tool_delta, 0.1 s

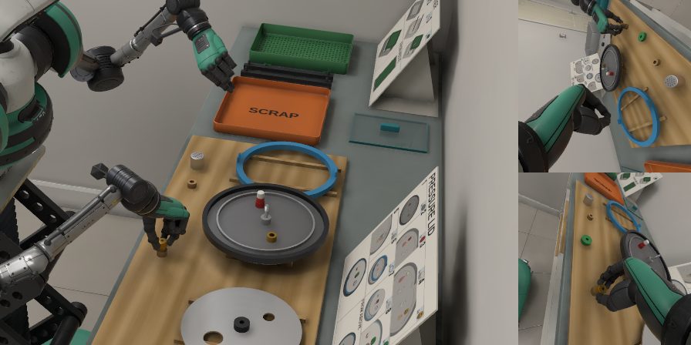R -133 1100 1410, 0 100 -1, 64 1 77, 13, tips 15 31 125, 24 60 126, 6 60 126, -9 40 59, -21 39 53. L -13 933 1783, 64 77 2, -3 0 100, 0, tips 12 -41 123, 17 -49 125, 7 -45 63, -10 -43 56, -22 -42 51. Base. Camera 1149, 3 55 84, 100 -6 0

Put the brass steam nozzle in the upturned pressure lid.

R493506471500500497487t501511497i499493498m500497499r499501499l500500499 L500500500t506475488i505524487m500500500r500500500l500500500
